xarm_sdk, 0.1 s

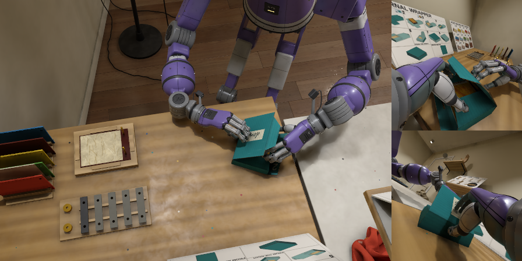R 489 63 875, 9 82 -56, 6 56 83, 49, tips 15 14 125, 21 79 125, 4 79 125, -13 79 122. L 482 152 886, 7 -71 -70, -99 5 -15, 84, tips 15 3 125, 21 -96 125, 4 -96 125, -13 -97 121. Base. Camera 1033 139 1902, -43 -18 -88, -40 92 0
right.set_servo_cartesian([489.5, 63.0, 875.1, 124.1, -0.1, 173.6])
right.set_gripper_position(438)
right.move_thumb(15.4, 14.2, 124.6)
right.move_index(21.0, 78.9, 124.9)
right.move_middle(3.6, 78.6, 125.3)
right.move_ring(-12.7, 79.4, 121.8)
left.set_servo_cartesian([481.6, 152.3, 886.3, -168.0, -44.1, -101.1])
left.set_gripper_position(747)
left.move_thumb(15.1, 3.1, 124.8)
left.move_index(20.9, -96.3, 125.4)
left.move_middle(3.6, -96.1, 125.2)
left.move_ring(-12.6, -97.1, 121.4)
base.move(0.0, 0.0, 0.0)

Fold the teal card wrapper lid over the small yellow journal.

right.set_servo_cartesian([489.4, 63.4, 874.4, 124.2, -0.1, 173.6])
right.set_gripper_position(433)
right.move_thumb(15.4, 14.3, 124.6)
right.move_index(21.1, 77.9, 124.6)
right.move_ring(-12.7, 79.6, 121.9)
left.set_servo_cartesian([479.2, 184.7, 887.7, -168.0, -44.1, -101.0])
left.set_gripper_position(850)
left.move_thumb(15.0, 13.9, 121.3)
left.move_index(20.9, -106.2, 123.4)
left.move_middle(3.6, -108.4, 123.7)
left.move_ring(-12.6, -107.3, 120.4)
base.move(0.1, -0.1, 0.0)
